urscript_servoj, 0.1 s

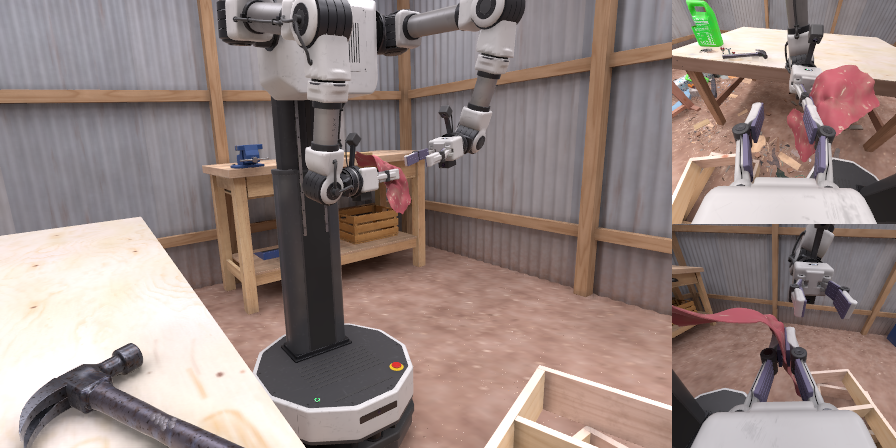R joints 81 -5 93 -95 89 163, 363 4 931, -18 98 1, 98 18 9, 2. L joints 92 3 112 101 -82 -20, 407 55 963, 17 -97 -18, -98 -17 0, 52. Torso joints 817. Camera 1146 -615 1035, -84 49 -22, 51 86 -6
servoj([1.4198, -0.0911, 1.6319, -1.6553, 1.5470, 2.8397]) # right
rq_move(251) # right
servoj([1.6005, 0.0488, 1.9517, 1.7547, -1.4359, -0.3555]) # left
rq_move(118) # left
set_torso([0.817])

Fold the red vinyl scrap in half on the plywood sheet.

servoj([1.4201, -0.0914, 1.6327, -1.6545, 1.5468, 2.8398]) # right
rq_move(250) # right
servoj([1.6022, -0.0720, 1.9336, 1.8654, -1.4792, -0.3262]) # left
